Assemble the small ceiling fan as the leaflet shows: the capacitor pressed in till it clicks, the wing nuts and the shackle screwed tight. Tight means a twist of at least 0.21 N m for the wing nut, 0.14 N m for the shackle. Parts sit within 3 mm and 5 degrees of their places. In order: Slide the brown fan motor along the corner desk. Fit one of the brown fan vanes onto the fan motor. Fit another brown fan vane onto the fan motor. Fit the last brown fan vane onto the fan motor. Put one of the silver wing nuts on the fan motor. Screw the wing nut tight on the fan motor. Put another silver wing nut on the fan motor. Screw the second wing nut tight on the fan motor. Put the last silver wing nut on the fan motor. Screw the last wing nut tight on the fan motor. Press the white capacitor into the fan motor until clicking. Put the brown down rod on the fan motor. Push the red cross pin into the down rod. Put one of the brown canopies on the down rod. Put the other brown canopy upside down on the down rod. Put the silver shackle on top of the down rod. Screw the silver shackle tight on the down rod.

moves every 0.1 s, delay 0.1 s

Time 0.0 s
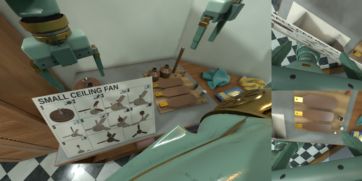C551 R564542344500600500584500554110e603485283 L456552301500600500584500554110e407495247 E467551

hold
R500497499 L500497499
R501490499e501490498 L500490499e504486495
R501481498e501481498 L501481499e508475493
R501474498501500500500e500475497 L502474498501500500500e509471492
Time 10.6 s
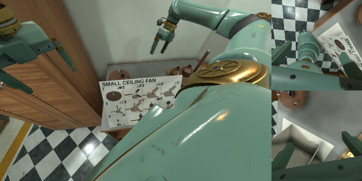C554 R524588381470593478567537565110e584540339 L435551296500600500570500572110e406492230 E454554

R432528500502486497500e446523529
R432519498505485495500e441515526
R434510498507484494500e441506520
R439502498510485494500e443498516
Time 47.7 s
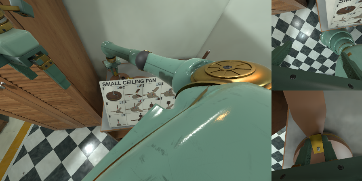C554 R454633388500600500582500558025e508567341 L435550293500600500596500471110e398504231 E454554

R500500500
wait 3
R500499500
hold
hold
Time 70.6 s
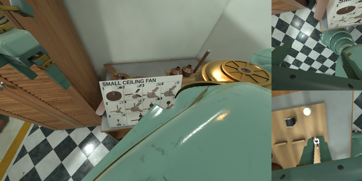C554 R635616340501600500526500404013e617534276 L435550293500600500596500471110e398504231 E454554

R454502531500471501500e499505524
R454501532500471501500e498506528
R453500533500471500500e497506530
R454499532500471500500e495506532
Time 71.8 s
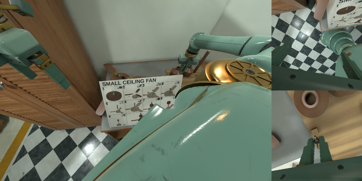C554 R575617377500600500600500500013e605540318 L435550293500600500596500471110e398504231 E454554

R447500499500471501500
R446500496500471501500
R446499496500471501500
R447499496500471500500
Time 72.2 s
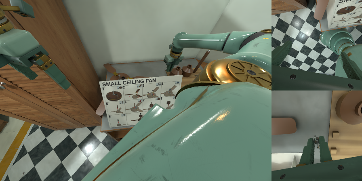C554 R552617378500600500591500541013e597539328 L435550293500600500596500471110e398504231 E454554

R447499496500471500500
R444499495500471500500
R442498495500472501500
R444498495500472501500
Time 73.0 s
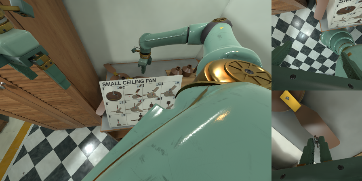C554 R505617374501600499527500596013e565538349 L435550293500600500596500471110e398504231 E454554

R446502496500474501500
R458509497500479501500
R471517497500485501500
R485522498501492501500
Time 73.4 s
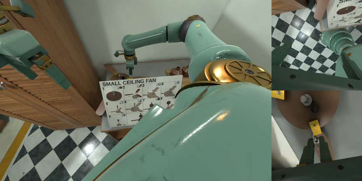C554 R485620372500600499492501600013e549540353 L435550293500600500596500471110e399504231 E454554

R495522500501497500500
R500513500
R501504500
hold
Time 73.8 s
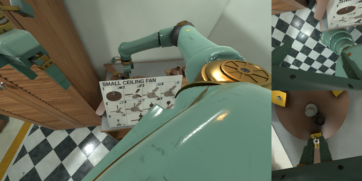C554 R482627372500600500487500599013e546543353 L435550293500600500596500471110e399504231 E454554

hold
hold
R502501500
R503503500500500499500
R502504499
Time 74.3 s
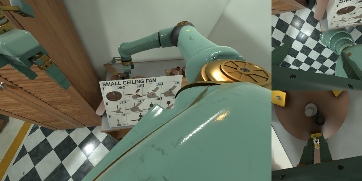C554 R482627372500600500487500599013e546544353 L435550293500600500596500471110e398504231 E454554

R501504499
R500504500
R500504500
R500504500
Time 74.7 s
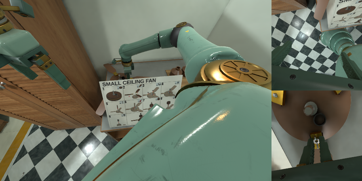C554 R483629372501600500487500599013e545545353 L435550293500600500596500471110e398504231 E454554

R501504501
hold
hold
hold
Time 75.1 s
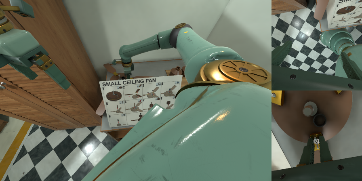C554 R483630372501600500487500599013e545545353 L435550293500600500596500471110e398504231 E454554

R501501500500513500500
R501501500500528500500
R501501500500541500500
R500501500500550501500e498494501
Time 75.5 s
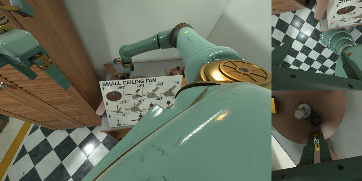C554 R483630372501600499522500597013e545545353 L435550293500600500596500471110e398504231 E454554

R500502500500555501500
R500502499500555500500
R500502499500555500500
R500502499500555500500
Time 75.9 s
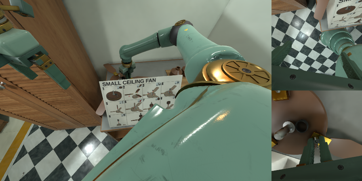C554 R482630372500600500586500552013e544542353 L435550293500600500596500471110e398504231 E454554

R501502499500555500500
R501502499500555500500e495494501
R500502499500555500500
R500501499500555500500
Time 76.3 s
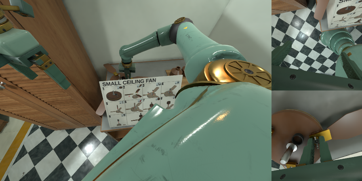C554 R482630372500600500597500474013e543540354 L435550293500600500596500471110e399504231 E454554

R500501499500555500500
R501501499500553500500
R501501499500546500500e496493500
R501502499499536500500
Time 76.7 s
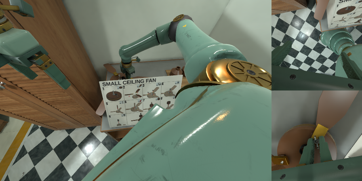C554 R482630372500600501553501415013e541538354 L435550293500600500596500471110e399504231 E454554

R501502499499521500500
hold
hold
hold
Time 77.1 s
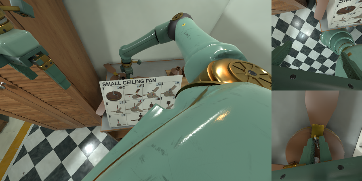C554 R482631372500600500537500407013e541537354 L435550293500600500596500471110e398504231 E454554

R500500500500500500500
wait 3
R500500500500500500527
hold
hold
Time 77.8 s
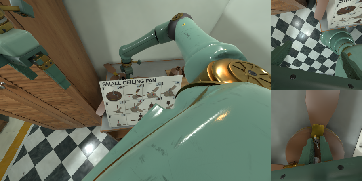C554 R482631372500600500537500407040e541537354 L435550293500600500596500471110e398504231 E454554

hold
R501499499500495500500
R501500499500482500500
R501500499500468500500
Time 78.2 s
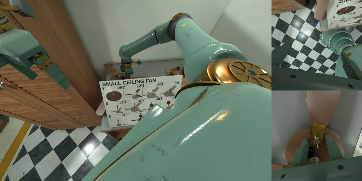C554 R482631372500600500543500410040e541538354 L435550293500600500596500471110e398504231 E454554

R501500499500455500500
R501499500500447500500
R501499500500444500500
R501499500500443500500e502503500
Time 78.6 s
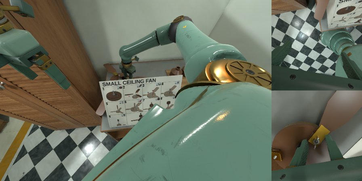C554 R482631372500600500590500457040e543540353 L435550293500600500596500471110e398504231 E454554

R501499500500443500500
R500498500500444500500
R500499500500444500500
R501499499500443500500
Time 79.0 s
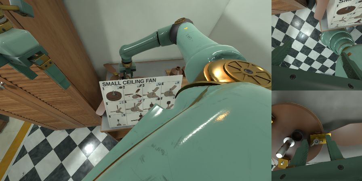C554 R482630372500600500592500538040e544542353 L435550293500600500596500471110e399504231 E454554

R501498499500443500500
R501499499500443500500e503502499
R500499500500444500500
R500499500500444500500
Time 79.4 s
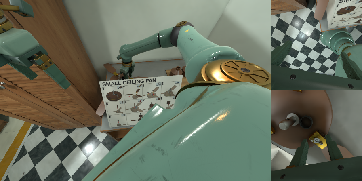C554 R483630372500600500533500594040e545544353 L435550293500600500596500471110e398504231 E454554

R501499500500443500500
R501499500500443500500
R500499500500443500500e501501500
R499499500500444500500
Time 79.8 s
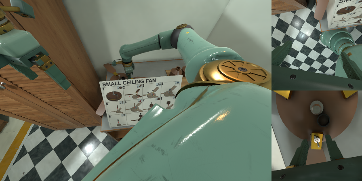C554 R483630372500600499452501588040e546546353 L435550293500600500596500471110e398504231 E454554

R499498500500444501500
R500498500500444501500
R501499499500444500500
R500500499501443500500e501502499
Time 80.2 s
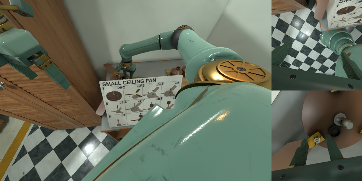C554 R483629372500600500403500523040e547548352 L435550293500600500596500471110e398504231 E454554

R500499499500443500500
R500498499500443500500
R500499500500444500500
R500498500500444501500
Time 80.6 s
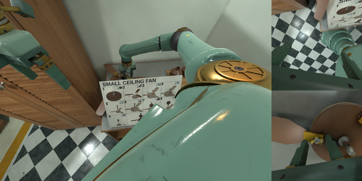C554 R482629372500600500418500443040e547549352 L435550294500600500596500471110e398504231 E454554

R501499500500443500500e502501500
R501499500500447500500
R500499500500456500500
R500500499500468500460
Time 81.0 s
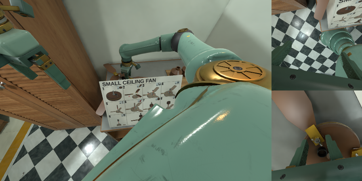C554 R482628372500600500483500401040e548550352 L435550293500600500596500471110e399504231 E454554

R500500499500483500500
hold
hold
R500499500500506500500
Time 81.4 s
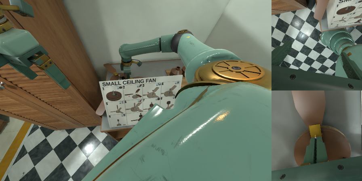C554 R482629372500600500505500400002e548550352 L435550293500600500596500471110e398504231 E454554

R500499500500519500500
R500499500500533500500
R500499500500546500500
R500499500501554500500e499494501
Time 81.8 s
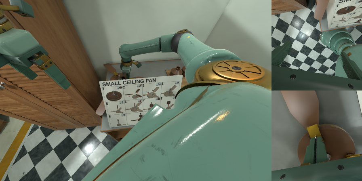C554 R482629372500600500471500404002e548550352 L435550293500600500596500471110e398504231 E454554

R500499500501556500500
R500499501500556500500
R500499501500557500500
R500499501501557500500
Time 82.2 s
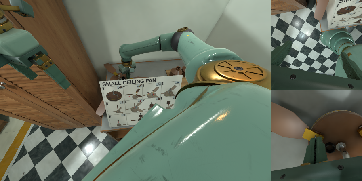C554 R482629372500600500410500457002e547548352 L435550293500600500596500471110e399504231 E454554

R500499501501557500500e498493501
R501499501500557500500
R501499501500557500500
R501499501500557499500
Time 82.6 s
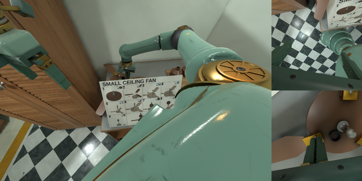C554 R482629372500600500408500539002e547547353 L435550293500600500596500471110e399504231 E454554

R501499501500557499500
R501499501500557500500e498493501
R501499501501557500500
R502499500500557500500
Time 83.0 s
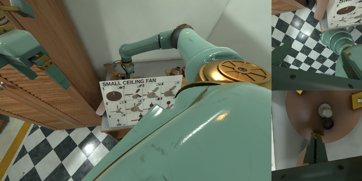C554 R482629372500600500467500595002e546544353 L435550293500600500596500471110e399504231 E454554

R502499500500557500500
R502499500500557499500
R502499500500557499500e497493501
R502499499500557500500
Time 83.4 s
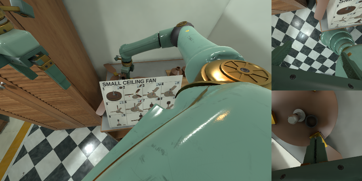C554 R482629372499600500549500587002e545543353 L435550293500600500596500471110e399504231 E454554

R502499499500557500500
R502499499499557500500
R502499498499557500500e495493501
R502499498499556499500
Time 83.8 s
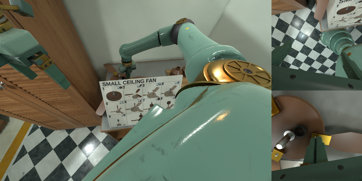C554 R482629372499600500598501521002e544540353 L435550293500600500596500471110e399504231 E454554

R501499498499557499500
R501499498500557500500
R500499498500557500500
R500499498500553500500
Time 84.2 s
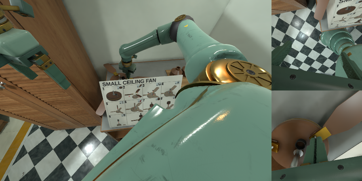C554 R482629372500600501581501441002e543538353 L435550293500600500596500471110e399504231 E454554

R500499499500544500500e496493500
R500499499500532500500
R500499499500516500500
R500499499500505500500
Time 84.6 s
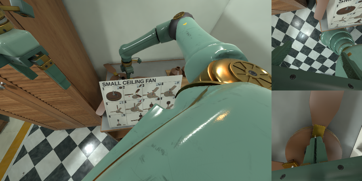C554 R482629372500600500536500407002e541536354 L435550293500600500596500471110e398504231 E454554

hold
hold
hold
R500499499500500500538
hold
